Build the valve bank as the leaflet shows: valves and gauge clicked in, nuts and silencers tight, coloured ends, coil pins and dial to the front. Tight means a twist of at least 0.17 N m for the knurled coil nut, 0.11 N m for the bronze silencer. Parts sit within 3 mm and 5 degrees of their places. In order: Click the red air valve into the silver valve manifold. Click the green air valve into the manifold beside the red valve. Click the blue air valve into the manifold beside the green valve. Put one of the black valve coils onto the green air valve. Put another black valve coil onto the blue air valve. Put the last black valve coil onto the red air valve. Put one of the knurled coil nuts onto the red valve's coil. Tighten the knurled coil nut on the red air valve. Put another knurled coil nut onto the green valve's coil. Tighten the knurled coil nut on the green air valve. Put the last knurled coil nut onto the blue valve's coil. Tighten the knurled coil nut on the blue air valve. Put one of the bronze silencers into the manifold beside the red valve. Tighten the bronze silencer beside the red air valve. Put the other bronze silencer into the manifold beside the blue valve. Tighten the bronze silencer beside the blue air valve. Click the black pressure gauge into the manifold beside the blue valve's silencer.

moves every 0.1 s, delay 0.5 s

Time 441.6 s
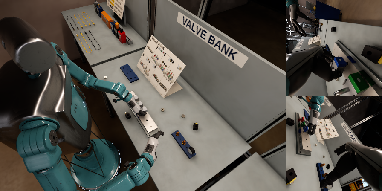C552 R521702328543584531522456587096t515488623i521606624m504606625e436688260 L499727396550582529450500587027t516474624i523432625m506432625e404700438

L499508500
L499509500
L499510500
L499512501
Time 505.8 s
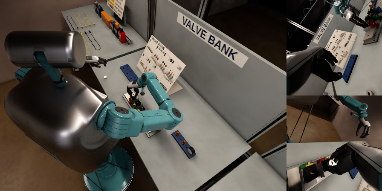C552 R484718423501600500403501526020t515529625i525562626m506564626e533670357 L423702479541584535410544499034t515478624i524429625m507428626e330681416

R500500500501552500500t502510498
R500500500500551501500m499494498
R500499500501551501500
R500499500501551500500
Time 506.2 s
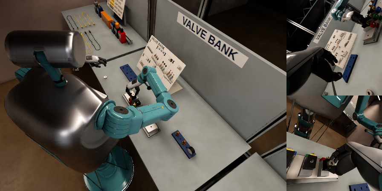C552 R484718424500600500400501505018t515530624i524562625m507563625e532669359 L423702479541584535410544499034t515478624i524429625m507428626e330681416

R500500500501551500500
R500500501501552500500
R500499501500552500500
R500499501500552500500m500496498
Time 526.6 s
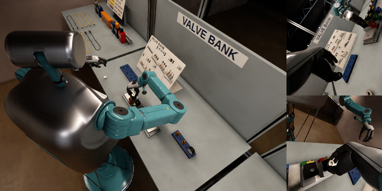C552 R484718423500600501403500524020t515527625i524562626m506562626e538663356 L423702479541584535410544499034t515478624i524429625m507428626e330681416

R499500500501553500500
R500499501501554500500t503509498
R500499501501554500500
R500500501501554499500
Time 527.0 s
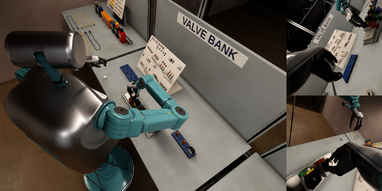C552 R484718423501600500430501571018t514530624i524562625m506563625e540666349 L423702478541584535410544499034t515478624i524429625m507428626e330681416

R500499501501546499500
R500499500501526499500
R500500500500509499500
hold
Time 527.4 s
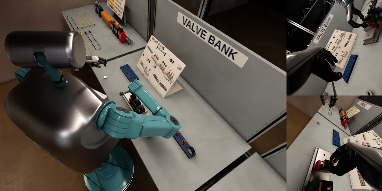C552 R484718423500600499509501600018t514530624i524562625m506563625e529682344 L423702478541584535410544499034t515478624i524429625m507428626e330681416

hold
R500500500500496500500t503506499i499497499m500497499
R500500500500490500500t501501500i500499500m500499500
R500500500500475500500t500499500i500501500m500501500
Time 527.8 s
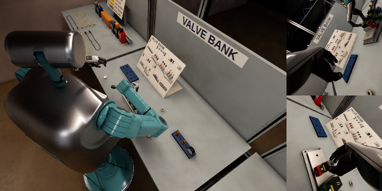C552 R484718423500600500549499587017t513530624i524562625m506562625e519688348 L423702479541584535410544499034t515478624i524429625m507428626e330681416

R500500500500461500500t500499500i500502500m500502500
R500501499499454500500t499498500i500502500m500503500
R500500500499452500500t499498500i500503500m500503500
R500500500500451501500t500497500i500503500m500503500
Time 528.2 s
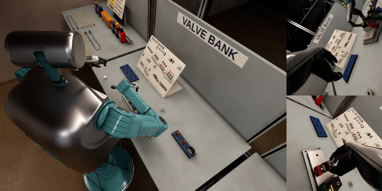C552 R484718423500600500545500589018t513530624i524562625m506562625e520688348 L423702479541584535410544499034t515478624i524429625m507428626e330681416

R500499500500454502500t500499500i500503500
R501500500500465502500t501499500m500502500
R501501501501476502500t502504500i500497500m500497500
R501501500501481502500t502506500i499495500m500495500
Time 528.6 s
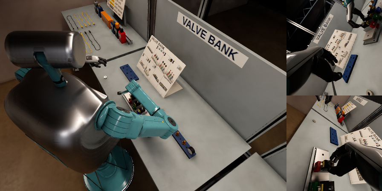C552 R484718423501600500490501600022t513528624i524564625m506565625e530681343 L423702479541584535410544499034t515478624i524429625m507428626e330681416

R501501500501483502500
R500501500501483502500t501504500i500495500m500495500
R500501500501484502500t500505499i500496499m500498499
R500501500501490501500t501519494i499491497m499493497
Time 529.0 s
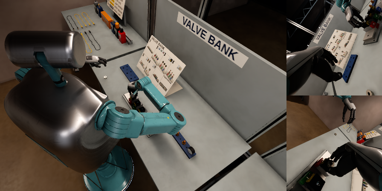C552 R484718423500600501434499575026t514526624i524567625m506567625e539670345 L423702479541584535410544499034t515478624i524429625m507428626e330681416

R500502500500498500500t502531487i497485494m499488494
Rt502534485i497484494m499486494
R500501500500502500500i497482493m500486493
R499501500500502500500
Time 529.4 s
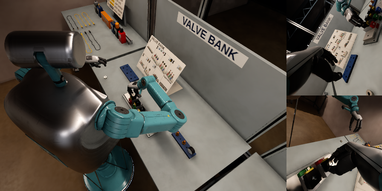C552 R484718423497600502418496557019t516529625i524563626m506562625e539669347 L423702479541584535410544499034t515478624i524429625m507428626e330681416

R499501500500502500500
R499501500500502500500
R499501500500502500500
R499501500500502500500
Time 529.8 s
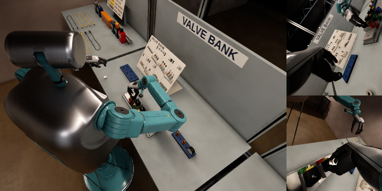C552 R484718423496600502417496555016t517532624i524563625m505562624e539669347 L423702478541584535410544499034t515478624i524429625m507428626e330681416

hold
R499501500500502500500e502497500
R499501500500503500500
R500501500500509500500
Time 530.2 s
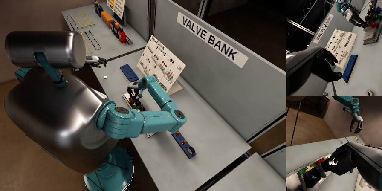C552 R484718423497600502419496558016t516532624i525562625m506562624e539669347 L423702479541584535410544499034t515478624i524429625m507428626e330681416

R500501500500515500500
R500501500500518500500
R500501500500519500500
R500501500500519500500
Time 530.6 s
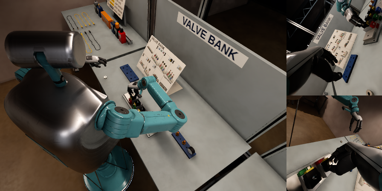C552 R484718423497600502421496561016t516532624i525562625m506562625e539669346 L423702479541584535410544499034t515478624i524429625m507428626e330681416

R500501501500519500500
R501500501500520500500t509531486i496485494m498483492
R501500501500520500500
R501501501500520499500
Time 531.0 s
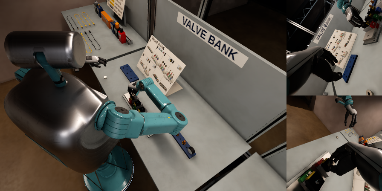C552 R484718423497600503435496576015t512532624i525561625m507563625e540670344 L423702478541584535410544499034t515478624i524429625m507428626e330681416

R502500502500517499500t509525491i498489496m500487495
R502500502501505500500t503509498i500496499m501495499
R502500501501491500500t500499500i501500500m501500500
R502501501500484500500t500499500i500502500m500501500
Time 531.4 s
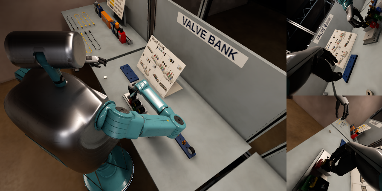C552 R484718423498600503462496592015t509532623i524560625m505563625e537675341 L423702478541584535410544499034t515478624i524429625m507428626e330681416

R502501501500482500500t500499500i500502500m500502500
R502500501500482500500t500499500i499503500m500503500
R501500501500482500500t501495500i500505500m500505500
R500500501500482500500t504495500i499506500
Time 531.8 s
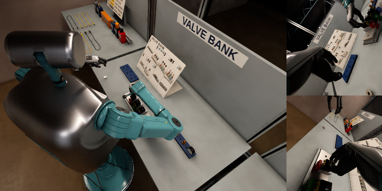C552 R484718423499600504468496595017t509531624i525561625m506564625e536676340 L423702478541584535410544499034t515478624i524429625m507428626e330681416

R500500500500482500500t505497500i500504500m500501500
R500499500500483500500
R500500500500483500500
R500500500499482500500t501500500
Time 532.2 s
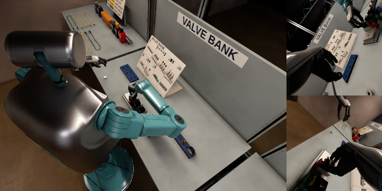C552 R484719423498600503445496583023t509528624i524565625m506567625e539672342 L423702479541584535410544499034t515478624i524429625m507428626e330681416

R500500501499484501500t501502500i500498500m500498500
R500500501500491501500t501508500i500493500m500492500
Rt501503500i500496500m500498500
R500499499500501500500t501508498i499497499m500497498
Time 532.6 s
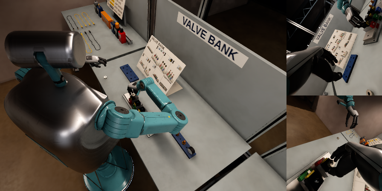C552 R484719423497600503425496566029t514525624i524569625m506568625e540668345 L423702479541584535410544499034t515478624i524429625m507428626e330681416

R500500500500502500500t502518494i498494497m500493496
R500500500500502500500t504530488i498488496m500487494
Rt504529488i498487496m500487495
R500499500500502500500t504529488i498486495m499486494
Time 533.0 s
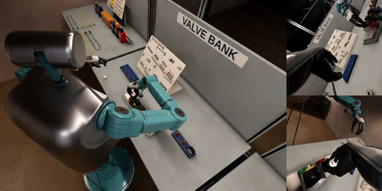C552 R484719423496600502416496555022t515528624i524565625m506564625e539668348 L423702479541584535410544499034t515478624i524429625m507428626e330681416

Rt504529488i498485495m499485494
R499500500500502500500
R499500501500502500500
R500500500500502500500
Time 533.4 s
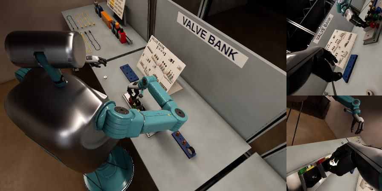C552 R484719423496600502417496556016t515532623i524563624m506563624e540668347 L423702479541584535410544499034t515478624i524429625m507428626e330681416

hold
R500500500500501500500
hold
hold
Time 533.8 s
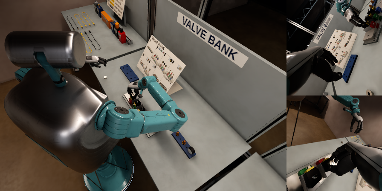C552 R484719423496600502419496558016t514532623i524562624m506563624e540668347 L423702479541584535410544499034t515478624i524429625m507428626e330681416

R500500500500501500500
R500500500500503500500
R500500500500509500500
R500500500500514499500e502500494
R500500500500517499500
R500500501500518500500
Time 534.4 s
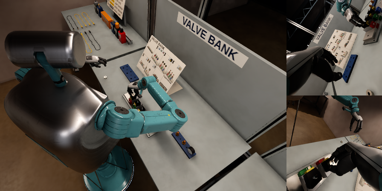C552 R484719423496600502420496560016t514532623i524562624m506563624e540668347 L423702479541584535410544499034t515478624i524429625m507428626e330681416

R500500501500518500500t509530487m499484492
R501500501501518500500
R501500501501518500500
R501500501500517500500
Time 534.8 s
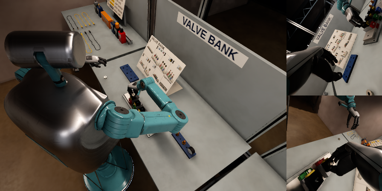C552 R484719423498600502432497573016t511532623i524562624m506563625e540668344 L423702479541584535410544499034t515478624i524429625m507428626e330681416

R500500501500511500500t512530487m499485493
hold
Rt513530487i496486495
hold
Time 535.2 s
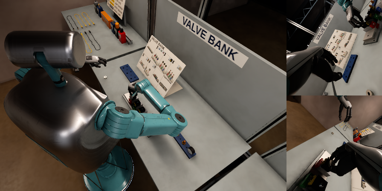C552 R484719423498600504453496588015t510533623i525561624m506563624e539672341 L423702478541584535410544499034t515478624i524429625m507428626e330681416

R500499500500500500500t511523491i497489496m501490496
R500499500500494500500t504508498i500496499m500497499
R500500500500488500500t500499500i501500500m500501500
R500499500499487500500i501501500m499501500
R500499501498491499500t500499500i500502500m500502500
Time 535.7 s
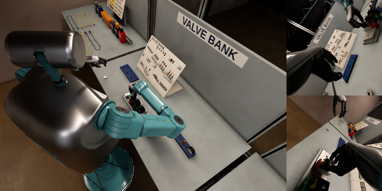C552 R484719423499600504461496592014t510533623i524562625m505561624e538674341 L423702479541584535410544499034t515478624i524429625m507428626e330681416

R499497501497499498500t500498500i500502500m500502500
R499495500497508498500t501495500i500504500m500505500
R500493500499513499500t503494500i499504500m501504500
R500493500500513500500t504495501m501504501
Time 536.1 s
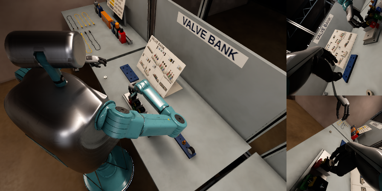C552 R484718423498600503449496586018t510530623i525564625m505563624e539671342 L423702479541584535410544499034t515478624i524429625m507428626e330681416

R500495500500508500500t504498501
Rm501502501
hold
hold
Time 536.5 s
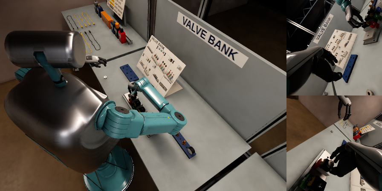C552 R484716423500600500455500590026t511526623i525567625m505567624e539671344 L423702479541584535410544499034t515478624i524429625m507428626e330681416

R500501500500493501500t501502500m500499500
R500502501501486501500t501507499i499499500m500497499
R501503501501484501500t501502500i499501500m500499500e506490502
R501503500501484501500t500499500i500500501
R501503500501484501500
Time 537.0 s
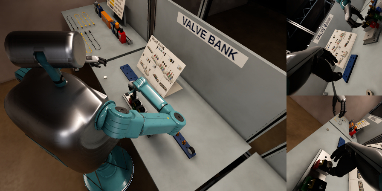C552 R484715423500600500462500592030t514524624i524569625m506569625e538672344 L423702479541584535410544499034t515478624i524429625m507428626e330681416

R500503500501484501500i500499500
R500503500501484501500
R500503500501483501500t500502500i500496500m500498500
R500502500501483501500t500508500i500492500m500492500
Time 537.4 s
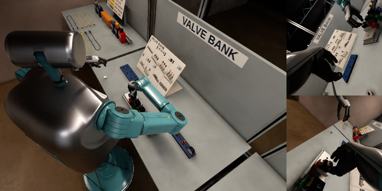C552 R484716423499600501448499585025t515528624i524568625m506567625e540669344 L423702479541584535410544499034t515478624i524429625m507428626e330681416

R500502500501485501500t500503500i500499500m500499500
R500502500500491500500t501514497i499494498m500493498
R500501500500498500500t503525491i498489496m499490495
R500500500500502500500t504533486i498484494m499485493
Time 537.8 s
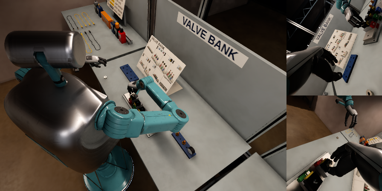C552 R484717423498600502429497570028t515525624i524568625m506568625e541667346 L423702479541584535410544499034t515478624i524429625m507428626e330681416

Rt503531486
R499500500500502500500t503531486i497483494m500486493
R499500501500502500500m500486494
R499500501500502500500
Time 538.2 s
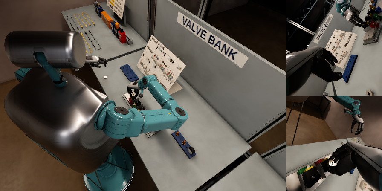C552 R484718423496600502416496554020t515529624i524564625m506564625e540666348 L423702479541584535410544499034t515478624i524429625m507428626e330681416

R499500500500502500500
R500500500500502500500
R500500501500502500500
R500500501500502500500
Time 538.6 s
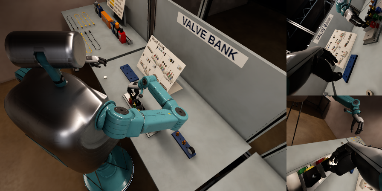C552 R484718423496600502418496557016t515532624i524563625m506562624e540666348 L423702479541584535410544499034t515478624i524429625m507428626e330681416

R500500500500504500500
R500500500500510500500
R500500501500515500500
R500500501500518500500
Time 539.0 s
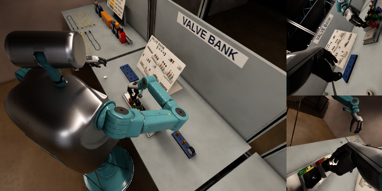C552 R484718423496600502419496559016t514532624i523563625m506562624e540666347 L423702479541584535410544499034t515478624i524429625m507428626e330681416

R500500501500519500500
R501500501500519499500t509531486i498485494m499484492
R501500501500520499500
R501500501501520500500t513531487i498486495m499483492
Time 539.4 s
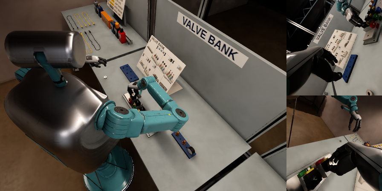C552 R484718423497600502426496567016t513532623i523563625m506563625e541667345 L423702479541584535410544499034t515478624i524429625m507428626e330681416

R501500501501518500500
R501500501500512500500
Rt514530486i496485494m500486493
hold
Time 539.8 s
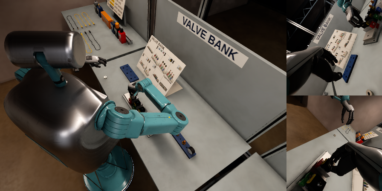C552 R484718423498600503443496582015t509533623i524561625m506563625e540669343 L423702478541584535410544499034t515478624i524429625m507428626e330681416

Rt516530486
R499500500500499500500t512523491i497488496m499489495
R499499500500494500500t504508498i499496499m499496499e505493503
R499500500500488500500t499500500i500501500m499500500
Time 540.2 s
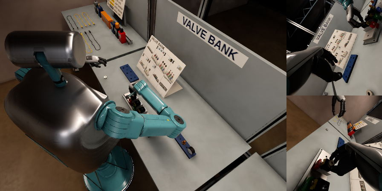C552 R484718423498600504464496593013t508533623i525561625m506561624e538673341 L423702479541584535410544499034t515478624i524429625m507428626e330681416

R500499500499487499500t499499500i500501500m500501500
R500498500498491499500t500499500i500502500m500502500
R500497501497499499500t500499500i500502500m500503500
R499495500497507499500t501494500i500505500m500506500
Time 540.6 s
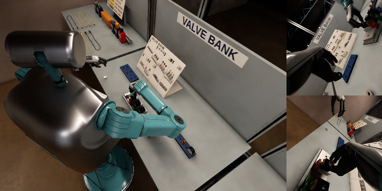C552 R484718423498600504461496592014t509533623i525562625m507562624e539672342 L423702479541584535410544499034t515478624i524429625m507428626e330681416

R499493500498512499500t504493500i499505500m500506500
R500493500500513499500t505495501m500504501
R501495500500509500500t505498501
R500498500500503500500
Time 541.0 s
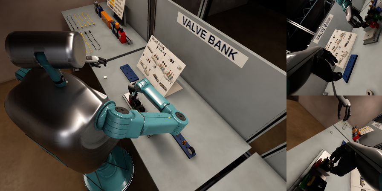C552 R484718423499600502450498587019t508530623i525564625m507563625e540669343 L423702479541584535410544499034t515478624i524429625m507428626e330681416

Rt502500500
hold
Rt501501500i499500500m500499500
R500500500500496500500i499499500
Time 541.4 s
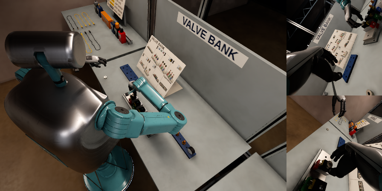C552 R484715423500600500464500593030t512524624i525569625m507569625e539670345 L423702479541584535410544499034t515478624i524429625m507428626e330681416

R500501500500491500500
R501501500500484500500i500499500
R501501500500479500500
R501501500501478501500
R500503500501481501500
